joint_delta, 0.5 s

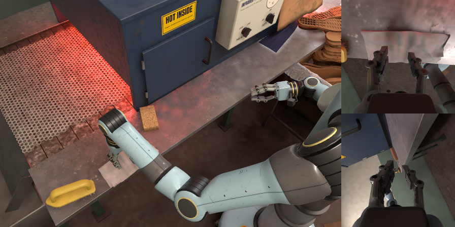R joints -14 9 104 84 -50 24, 415 -114 46, 60 77 -23, -37 0 -93, 20. L joints 29 31 74 27 -103 -6, 498 479 45, 0 1 -100, 4 -100 -1, 45. Torso joints 439. Camera 38 615 934, 47 -36 -81, -61 -79 0

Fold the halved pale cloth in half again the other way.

L487459483465532504500
